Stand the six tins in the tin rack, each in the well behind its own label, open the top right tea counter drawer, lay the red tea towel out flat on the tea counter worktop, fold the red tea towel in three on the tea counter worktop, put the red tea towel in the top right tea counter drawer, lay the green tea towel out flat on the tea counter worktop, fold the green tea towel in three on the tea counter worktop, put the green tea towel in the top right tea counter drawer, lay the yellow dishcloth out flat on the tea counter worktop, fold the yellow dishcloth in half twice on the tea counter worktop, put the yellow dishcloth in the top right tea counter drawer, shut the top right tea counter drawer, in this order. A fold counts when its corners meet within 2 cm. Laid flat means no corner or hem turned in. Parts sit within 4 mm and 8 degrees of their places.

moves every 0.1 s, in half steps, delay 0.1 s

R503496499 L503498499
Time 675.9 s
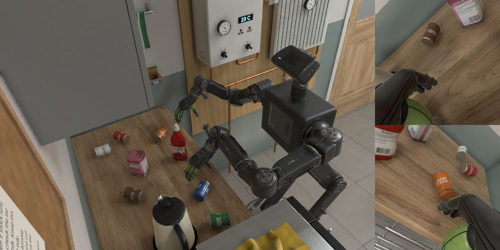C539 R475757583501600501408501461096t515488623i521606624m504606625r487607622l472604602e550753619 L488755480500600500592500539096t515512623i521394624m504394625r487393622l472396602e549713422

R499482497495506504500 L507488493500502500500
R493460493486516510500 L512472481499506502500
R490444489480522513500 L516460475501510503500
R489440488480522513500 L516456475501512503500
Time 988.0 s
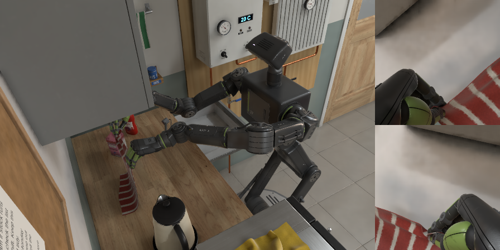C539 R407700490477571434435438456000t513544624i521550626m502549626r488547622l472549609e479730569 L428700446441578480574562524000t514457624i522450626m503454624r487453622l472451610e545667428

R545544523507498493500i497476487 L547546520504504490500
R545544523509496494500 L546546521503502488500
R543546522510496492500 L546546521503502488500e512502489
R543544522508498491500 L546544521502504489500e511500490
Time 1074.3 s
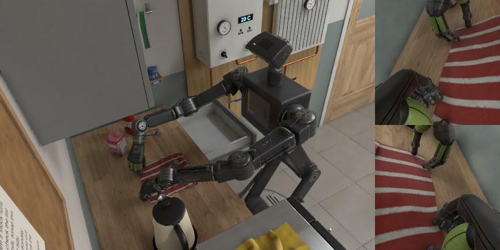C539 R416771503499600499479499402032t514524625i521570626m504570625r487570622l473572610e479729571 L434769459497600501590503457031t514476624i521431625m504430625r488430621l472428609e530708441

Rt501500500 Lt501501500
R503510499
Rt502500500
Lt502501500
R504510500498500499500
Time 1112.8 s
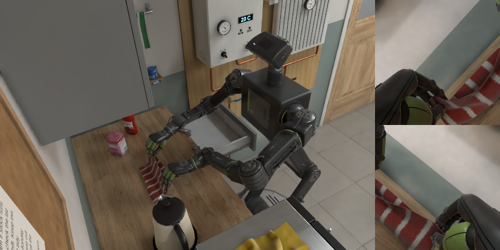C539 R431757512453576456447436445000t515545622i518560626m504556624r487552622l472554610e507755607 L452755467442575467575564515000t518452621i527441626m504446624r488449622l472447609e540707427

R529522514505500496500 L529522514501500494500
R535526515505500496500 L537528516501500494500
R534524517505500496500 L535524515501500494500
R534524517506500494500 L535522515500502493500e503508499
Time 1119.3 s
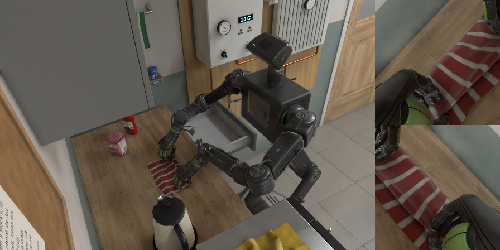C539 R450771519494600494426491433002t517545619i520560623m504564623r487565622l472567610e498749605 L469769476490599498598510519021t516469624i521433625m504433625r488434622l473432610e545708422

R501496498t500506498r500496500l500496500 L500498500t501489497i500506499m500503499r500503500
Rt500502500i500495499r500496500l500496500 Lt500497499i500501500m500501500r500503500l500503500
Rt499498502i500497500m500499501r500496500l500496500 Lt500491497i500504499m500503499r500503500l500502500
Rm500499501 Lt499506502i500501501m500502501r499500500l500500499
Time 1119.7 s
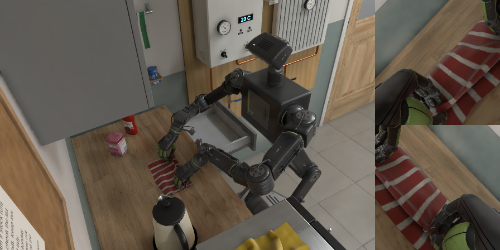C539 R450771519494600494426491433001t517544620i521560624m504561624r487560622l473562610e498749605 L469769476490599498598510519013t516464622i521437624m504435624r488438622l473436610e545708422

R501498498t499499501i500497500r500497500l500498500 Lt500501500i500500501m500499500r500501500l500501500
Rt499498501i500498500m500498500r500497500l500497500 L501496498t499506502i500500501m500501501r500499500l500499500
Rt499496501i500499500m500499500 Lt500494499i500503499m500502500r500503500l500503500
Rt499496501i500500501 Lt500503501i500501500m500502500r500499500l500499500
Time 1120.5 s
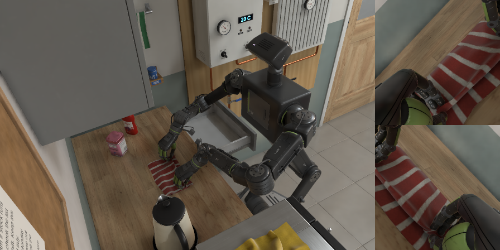C539 R450771519494600494426491433002t516541622i521557624m504559624r487556622l473558610e497749605 L468769476490599498598510519008t515464623i521441624m504440625r487441622l472439609e545708422

Rt500501500i500499500r500499500l500499500 Lt500498500i500501500m500501500r500503500l500503500
Rt500499500r500498500l500499500 Lt501494499i500503500m500502500
Rt501505498i500496499m500498499 Lt502485494i500509498m500505499
Rt502514494i499492497m500495498 Lt502481491i499511496m500507498r500502500l500502500
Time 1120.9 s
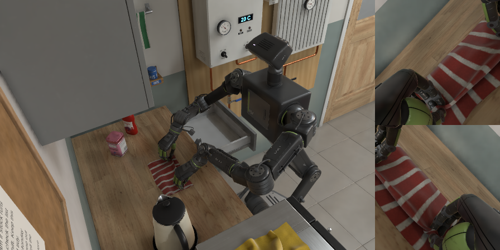C539 R450771518494600494426491433001t516541622i521557625m504557624r487554622l473556610e497749605 L468769476490599498598510519000t516457622i521443625m504442624r487444622l472442609e545708422

Rt502520492i499489496m500494498 Lt502481491i499512495r500503500l500502500
Rt502520491 Lm500506498l500502500
R501498498t502520491i499487495m500495498l500499500 L501500498i500513495m500507497l500502500
Rt502520490m500495498r500499500l500498500 Lt502481491r500501500
Rt502521490i500486494 Lt502480491
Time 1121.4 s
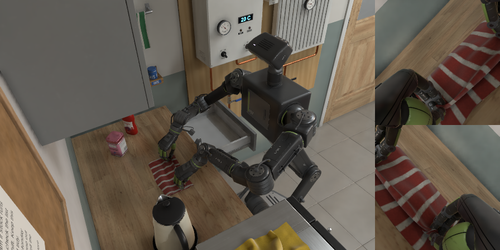C539 R450771518494600494426491433000t516543622i520558625m504555624r487553622l473556610e497749605 L468769476490599498598510519000t516457622i521443625m504443624r487447622l472444609e545708422

Rm501495498
Ri500485494r500499500 Li498514495m501506498r500501500l500501500
Rl500499500
Rm500495498
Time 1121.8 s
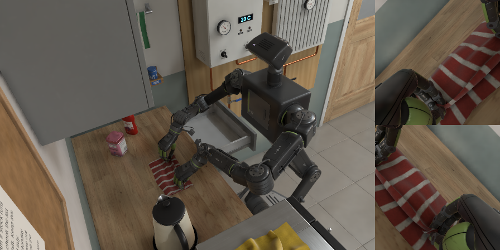C539 R449771518494600494426491433000t517544622i522558625m504555624r487552622l473554610e497749605 L468769476490599498598510519000t516456622i521442625m504444624r487447622l472445609e545708423

Lt502480490i500515494m500506497r500501500
hold
hold
Lm501506498
hold
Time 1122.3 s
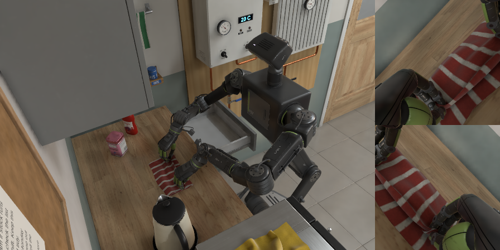C539 R449771518494600494426491433000t517544622i522558625m504554624r487552622l473554610e497749605 L468769476490599498598510519000t517456622i522443625m503445624r487449622l472446609e545708423

hold
Ll500501500
R498494499 L500496500
R493484496499498502500 L498490499493498500500
R486472492498498503500 L492484497487498499500i498515494
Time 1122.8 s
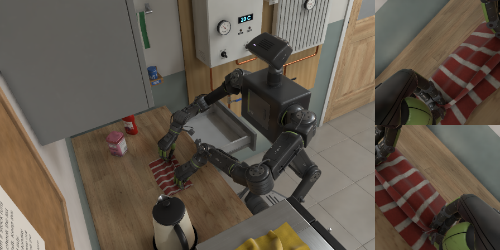C539 R449769518493600494427491433000t517544622i522558625m504554624r487552622l473554610e497748604 L468768476490599496598510520000t517456622i522443625m504445624r487449622l472447609e544707423

R480466490 L488478497489498498500
R479466489 L484474492494498499500e485476512
R480468487 L480470490496500500500
R478468486 L478466486
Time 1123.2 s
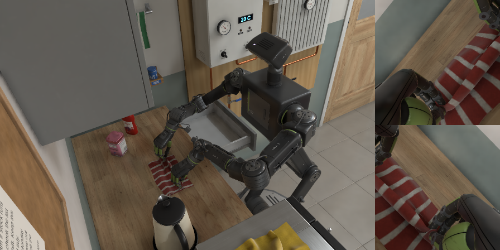C539 R444763516492599493427490432000t517544622i522558625m504554624r487552622l473554610e493745600 L464763474492599490597510520000t516456622i521443625m504446624r487449622l472447609e541703426

R478468486499498502500 L476466485
R478466486 L475464487501500503500
R475466487498500503500 L473464486
R475466487 L473464486501500503500
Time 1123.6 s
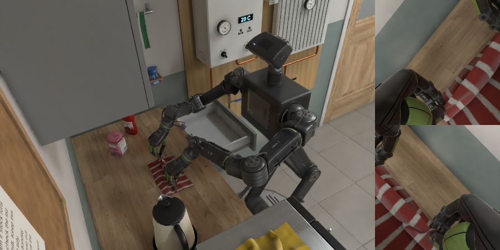C539 R438756513491599492428488432000t517544622i522558625m504554624r487552622l473554610e489742596 L458756471491599490597511519000t516456622i521443625m504446624r487449622l472447609e540699426

R478466486 L473464486500500504500
R483468489498500503500 L478464486
R493470496494500506500 L485468490498500503500
R503474502493500507500 L493472496499500506500
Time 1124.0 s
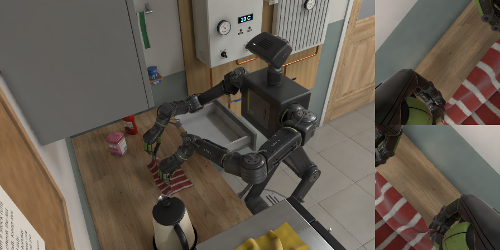C539 R433750510489599490428485432000t517544622i522558625m504554624r487552622l473554610e486739593 L452749469489599489597513519000t516456622i521443625m504446624r487449622l472447609e539696427

R516482508493500507500 L508476503498500511500e504488493
R524490510493500507500 L520482506497500512500t502480490
R526502511493500507500 L527494510497500512500
R526516511 L529510511499500509500
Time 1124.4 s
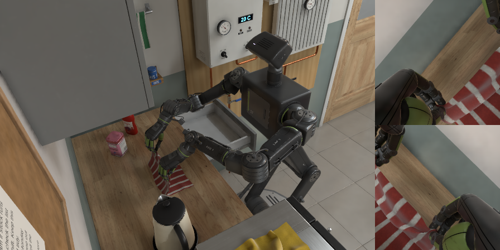C539 R437748512484597485429478433000t517544622i522558625m504554624r487552622l473554610e489741598 L455746470480597487596522519000t516456622i521443625m504446624r487449622l472447609e541695425

R528526512497500505500 L528522512499500506500
R528530512497502505500 L529530514500500504500
R529532514496502502500 L531534515500500504500
R529532514496500502500 L532536513500500504500
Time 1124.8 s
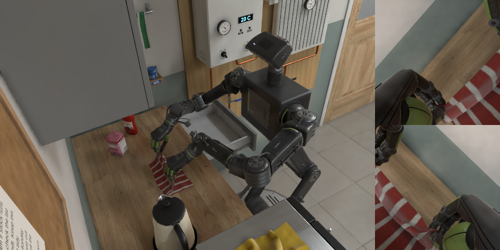C539 R443755515481597483429474434000t517544622i522558625m504554624r487552622l473554610e495746604 L460752473476596487595526519000t516456622i521442625m504446624r487449622l472447609e543700423

R529530514498500503500 L530534512500500504500e503518499
R528528512498500503500 L530530512500500504500e502516501
R528528512498500503500 L529526514500500504500e504524500
R528526512498500503500 L529528514498500503500e504528500
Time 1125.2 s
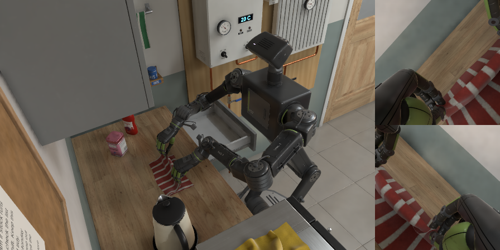C539 R448761518478596481430471435000t517544622i522558625m504554624r487552622l473554610e502749610 L466759475473595486594529519000t516456622i521442625m504446624r487449622l472447609e544705423

R528526512 L528528512498500503500e503526502
R526528511499500502500 L529528514e501520503
R526524511 L529528514501500503500
R526524511 L526526511
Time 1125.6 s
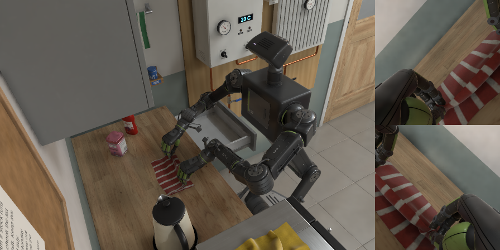C539 R454768520477595480430469435000t517544622i522558625m504554624r487552622l473554610e507751614 L472766478471595486593531519000t516456622i521442625m504446624r487449622l472447609e545710423

R516512505 L516514505500500500500
R506504501
L503498499
hold
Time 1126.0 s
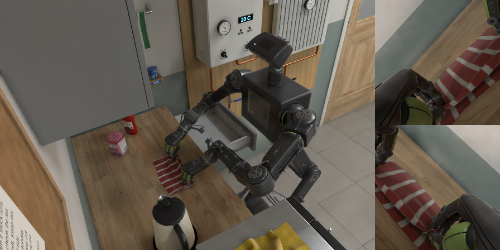C539 R455769521477595480430469435000t517544622i522558625m504554624r487552622l473554610e509752616 L474768479471595486593531519000t516456622i521442625m504446624r487449622l472447609e545711423

hold
R488484493501500498500 L486486492499500497500
R473472483503498495500 L472474485500500493500
R468468480503498495500 L465468481501500494500
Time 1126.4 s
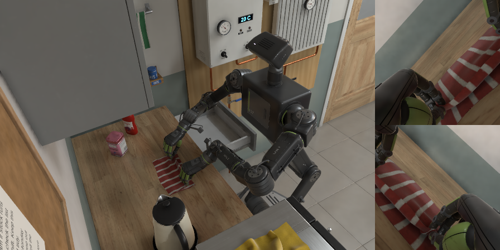C539 R452767520479596480430471434000t517544622i522558625m504554624r487552622l473554610e506751613 L471765478474595485594529519000t516456622i521442625m504446624r487449622l472447609e544709423

R468468483503500495500 L467466482502500497500e492466502
R472466485 L470464484500500496500e492466502
R473462483501500498500 L473462486
R475462484501500498500 L475462484501500498500
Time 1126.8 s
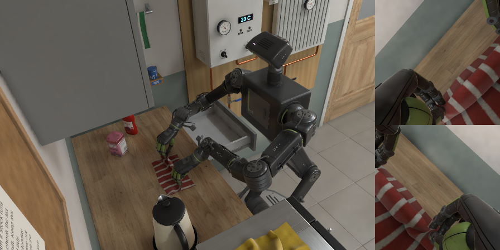C539 R445760516482597482429474434000t517544622i522558625m504554624r487552622l473554610e498748607 L464758474477596486595525519000t516456622i521442625m504446624r487449622l472447609e543703424

R475460484503500499500 L473460483501500498500
R473462486 L473462483
R473462486500500500500 L472462485
R473460486 L473464486
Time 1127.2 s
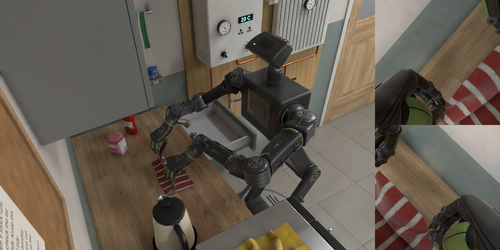C539 R439753513482597483429476434000t517544622i522558625m504554624r487552622l473554610e492744601 L457751471478597487595524519000t516456622i521442625m504446624r487449622l472447609e542698424

R475460487 L473462486
R476460485 L473460486500500500500e492476505
R478464486e486488482 L478464486e493476507
R488476493e485486486 L486476492
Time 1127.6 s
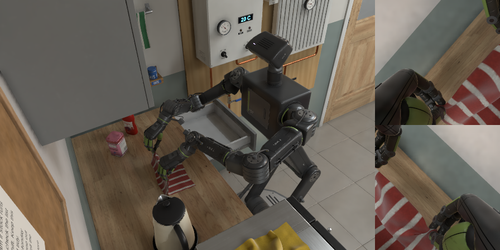C539 R433745510482597483429475434000t517544622i522558625m504554624r487552622l473554610e487740595 L451743468478597487595524519000t516456622i521442625m504446624r487449622l472447609e541694425

hold
hold
R503496499
hold
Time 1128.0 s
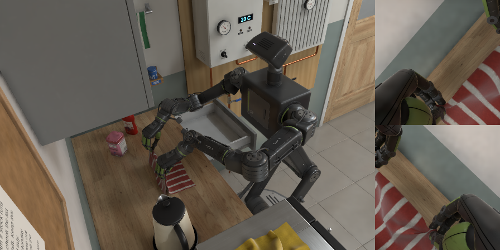C539 R432744510482597483429475434000t517544622i522558625m504554624r487552622l473554610e486739595 L450742468478597487595524519000t516456622i521442625m504446624r487449622l472447609e541693425

hold
hold
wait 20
R511510505 L512510503
R522522509 L521522508501500503500
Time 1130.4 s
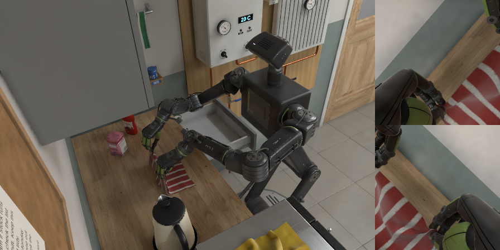C539 R432744510482597483429475434000t517544622i522558625m504554624r487552622l473554610e487739596 L450742468478597487595524519000t516456622i521442625m504446624r487449622l472447609e541694425

R526526511499500502500 L524528510
R526524511 L524526510501500503500
R526526511498500503500 L526524511498500503500
R526524511 L526524511
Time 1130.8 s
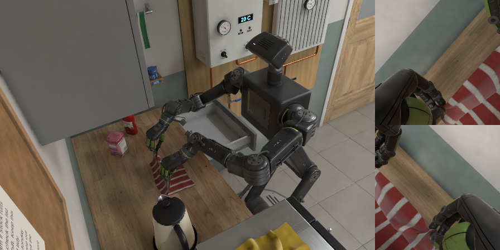C539 R437750512481597482429474434000t517544622i522558625m504554624r487552622l473554610e492743601 L455748470476596487595526519000t516456622i521442625m504446624r487449622l472447609e542698424

R525524513499500502500 L526524511501500503500
R526524511499500502500 L526524511501500503500e505512496
R528524512499500502500 L529524511
R528522512 L528522512499500502500
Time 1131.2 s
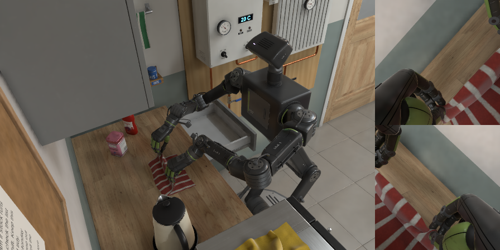C539 R443756515480596481430472434000t517544622i522558625m504554624r487552622l473554610e497746606 L460754472474596486594528519000t516456622i521442625m504446624r487449622l472447609e543701423

R528524512499500502500 L526524511
R528524512 L526524511499500502500
R528522512499500502500 L529524511501500503500
R528522512499500502500 L528522512501500503500
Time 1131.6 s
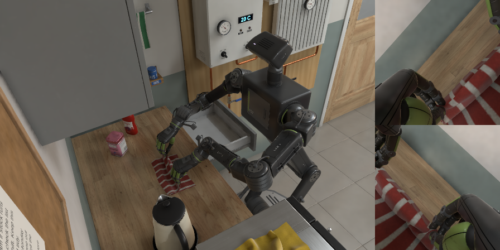C539 R448761518479596480430471435000t517544622i522558625m504554624r487552622l473554610e502749611 L465759475473595486594529519000t516456622i521442625m504446624r487449622l472447609e544706423

R529522511499500502500 L528522512499500502500
R526522511 L526520511499502502500
R516512508 L517514506
hold
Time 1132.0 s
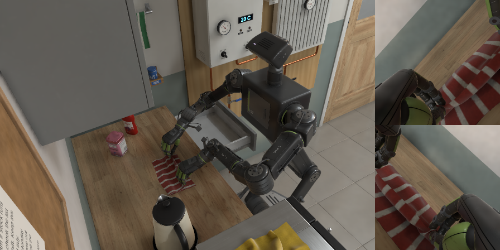C539 R453766520478595479430470435000t517544622i522558625m504554624r487552622l473554610e507750615 L471764477472595486593531518000t516456622i521442625m504446624r487449622l472447609e545709423

hold
hold
hold
R517502503496498502500 L514500504496498502500e495498504
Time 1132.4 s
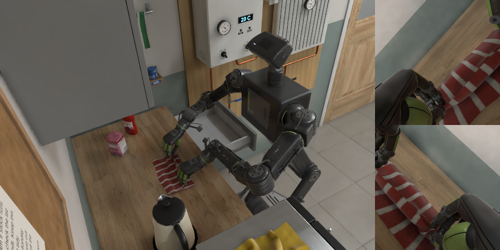C539 R453766520478595480430470435000t517544622i522558625m504554624r487552622l473554610e506750615 L471765477472595486593531518000t516456622i521442625m504446624r487449622l472447609e545709423

R528504508494498506500 L524504508494496506500e493504507
R528508508493498507500 L524508508495498508500
R522510507493498507500 L520510506495498508500
R517512506493500507500 L515510502496498510500
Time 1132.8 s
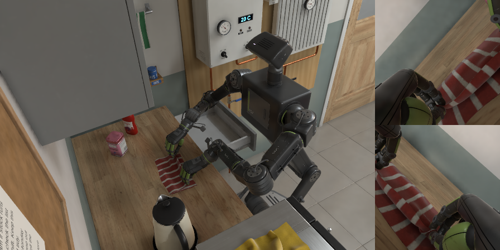C539 R458768522475593475433464435000t517544622i522558625m504554624r487552622l473554610e512752619 L474766479468593482592535518000t516456622i521442625m504446624r487449622l472447609e544711424

R514510504493500507500 L511510502498500511500
R509506501t501512494i498489496m500498498r500502500l499503500 L507506500t501487494i499511496m500502498r500497500l500497500
Rt499498500i498498499m500504500r500507500l500506500 Lt499502500i499502499m500497500r500492500l500494500
Rt499488502i499503500m500507501r500508499l501507500 Lt499512502i500496500m500493501r500491500l500492500
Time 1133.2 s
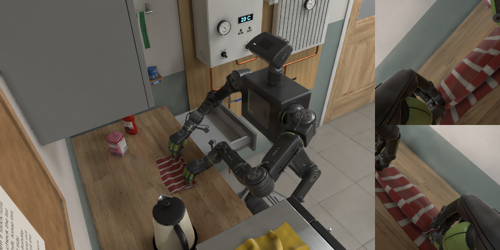C539 R460770522471591471434459436000t516544622i522558625m504555624r487553622l472555609e516753621 L476768479463591481590540518000t516456622i521442625m504445624r487447622l472445609e545714424

Rt499487503i500504500m500507502r500508500l500508500 Lt499513502i500495500m500492501r500492500l500493500
R503498499499500502500t499489502 Lt499511503m500495501l501494500
Rt500492501i500506501m500506501r500507500l499507500 Lt500508501i500494500m500494500r500494500l501492500
R506496501t500492500i500506500m500506500r500507500l500507500 L504496500t500506500i500494500m500494500r500494500l500493500
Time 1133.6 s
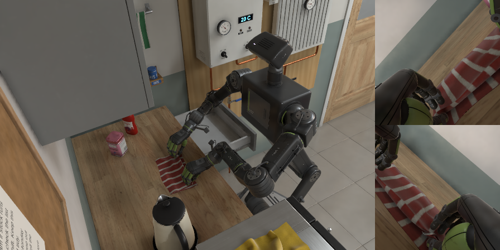C539 R460770522471591471435459437015t515532624i521562625m504562625r487562622l473564610e517753621 L476768479463591481590540518016t515469624i521437625m504437625r487437622l473436609e545714424

R508494503t500492500 L508494503t500506500l500495500
R512486507t500492501i500504500m500503500r500503500l500503500 L513486506t500506500i500497500m500497500r500497500l500497500
R517478511t500492500i500503500m500503500r500503500l500503500 L519478507t500505500i500498500m500498500r500497500l500497500
R519468512t500497500 L521468508t500502500i500498500
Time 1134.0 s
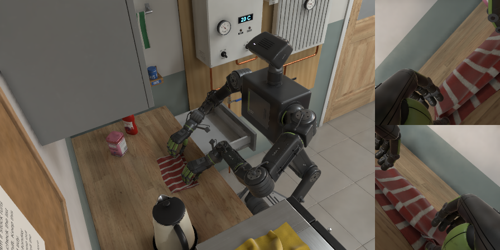C539 R461768523470591471435459437030t515523624i521568625m504568625r487569622l473571610e517752623 L477766480463591481590540518029t515475624i521432625m504431625r487432622l473429609e545713424

R519460512t500501500 L520460510m500499500e496480500
R514452508 L516450508e494470499
R508448505501500498500t500502500 L511446505
R502456504505498496500 L503456499501500494500
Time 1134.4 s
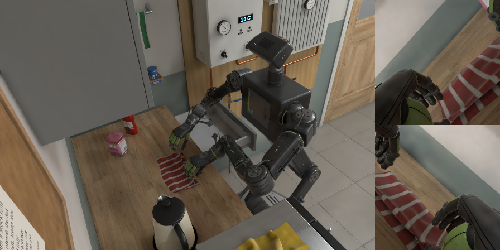C539 R464759526471591471434459437032t515523624i521570625m504570625r487571622l473573610e514748625 L481757482463591481590541518032t515477624i521430625m504430625r487430622l472428609e544708423

R499466502509496494500 L499466494503502488500
R491474499511496490500 L493472489506504483500
R487478499512496489500 L489474484509504482500
R482480496512494489500 L485478479509502482500
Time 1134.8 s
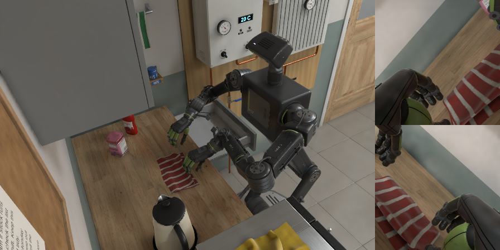C539 R463753526477594476434467433032t515523624i521570625m504570625r487571622l473573610e506743622 L480751480472595484593531518032t515477624i521430625m504430625r487430622l472428609e546702421

R477482495512494489500 L482482477506502483500
R471486494513494487500 L476486471506504483500e508472491
R471490494512496489500e461482471 L474490470508504484500
R482492496507498493500 L485494479505502489500
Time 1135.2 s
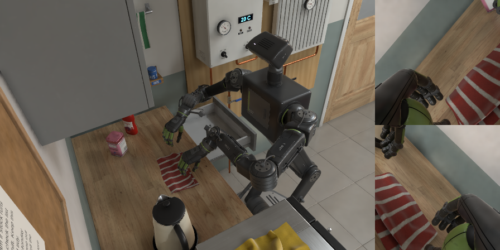C539 R457750526487598485434480428032t515523624i521570625m504570625r487571622l473573610e497740617 L475748475485598489597517516032t515477624i521430625m504430625r487430622l472428609e548697419

hold
hold
hold
hold
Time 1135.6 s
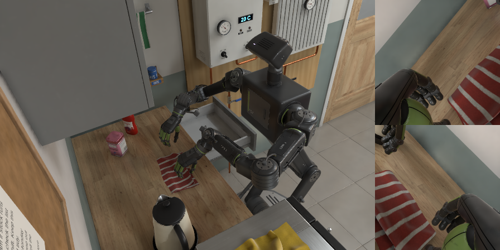C539 R455750526489598487434483427032t515523624i521570625m504570625r487571622l473573610e496739616 L474747474488599491598513516032t515477624i521430625m504430625r487430622l472428609e548696418

hold
R508514495503502499500i500501500 L503514507503498499500
R515530491505506496500 L508528514504498500500m500499500r500499500l500499500
R518536490506508494500 L510536518506498499500
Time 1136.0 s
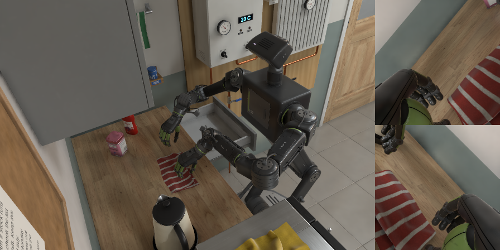C539 R456752525489599488433484427032t515523624i521570625m504570625r487571622l473573610e496740615 L474749475488599492598513517032t515477624i521430625m504430625r487430622l472428609e547698419

R517534492507508497500t500499500m500501500r500501500l500501500 L509538515506498499500t500501500i500499500
R514536492507506497500 L506538513506498499500
R510536492505506496500 L505536510
R506536494505506496500 L503538507503498499500
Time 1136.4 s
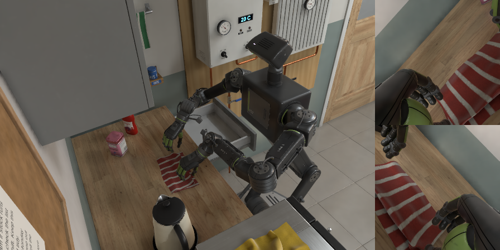C539 R459760524492599493429489431033t515523624i521570625m504571625r487572622l473573610e498744612 L475758478489599495598511519033t515477624i521429625m504429625r487429622l472427609e546704420

R505536496 L502538504504500500500
R505538496500502500500 L502540504
R505536496 L503536502502500501500
R504522498500502500500 L503522502
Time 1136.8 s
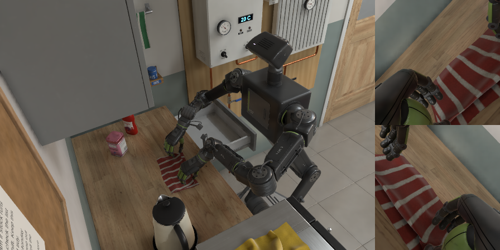C539 R460769523493600494427491432034t515522624i521570625m504571625r487572622l473573610e501747612 L475767479490599497598511519033t515477624i521429625m504429625r487429622l472427609e547710421

hold
hold
hold
Le496484500
